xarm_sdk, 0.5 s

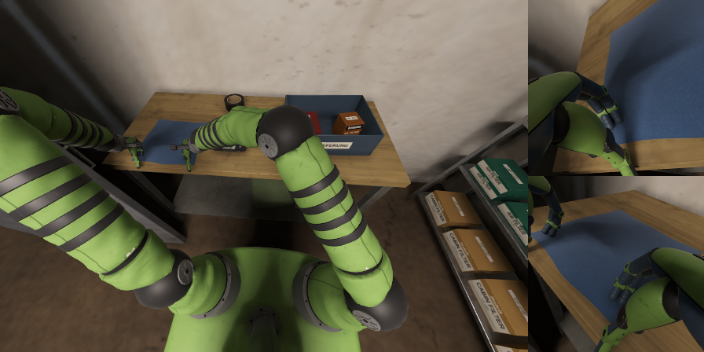R 512 389 18, -18 33 -93, 88 48 1, 59, tips 15 4 145, 23 77 144, 7 79 144. L 515 619 17, -6 17 -98, -94 -33 0, 59, tips 15 -5 146, 23 -79 144, 6 -77 144. Camera 44 7 647, 56 4 -83, 7 -100 0
right.set_servo_cartesian([512.1, 388.7, 18.1, 179.6, -22.3, 119.1])
right.set_gripper_position(423)
right.move_thumb(14.7, 4.1, 145.5)
right.move_index(23.0, 77.2, 143.7)
right.move_middle(6.5, 78.6, 143.8)
left.set_servo_cartesian([515.2, 619.4, 17.0, -179.8, 10.3, -70.7])
left.set_gripper_position(422)
left.move_thumb(15.0, -4.7, 145.6)
left.move_index(23.3, -79.2, 144.0)
left.move_middle(5.9, -77.5, 144.0)

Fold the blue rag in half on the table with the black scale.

right.set_servo_cartesian([471.6, 363.3, 0.0, 157.9, -17.9, 124.5])
right.set_gripper_position(343)
right.move_thumb(15.2, 15.4, 147.0)
right.move_index(22.5, 70.5, 142.2)
right.move_middle(5.7, 75.1, 142.3)
left.set_servo_cartesian([470.2, 595.8, 0.3, -158.0, 10.1, -69.9])
left.set_gripper_position(376)
left.move_thumb(15.1, -11.9, 147.1)
left.move_index(22.8, -74.7, 143.7)
left.move_middle(5.9, -74.7, 143.5)
